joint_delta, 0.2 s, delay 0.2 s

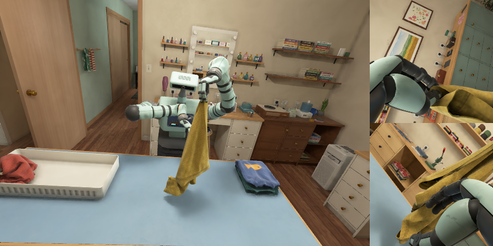R joints 112 40 -67 133 89 -125 141, 439 34 1042, 41 11 -91, 87 24 42, 43, tips 13 11 104, 18 67 105, 3 67 105. L joints 127 35 -36 53 92 -98 27, 644 39 1337, 49 1 -87, -67 64 -37, 0, tips 15 -42 100, 19 -50 106, 4 -41 103. Torso joints 162. Base. Camera 1271 -110 1514, -91 12 -41, 8 99 11

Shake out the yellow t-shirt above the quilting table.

Rt500500500i500500500m500500500 Lt503474482i497529484m500507495
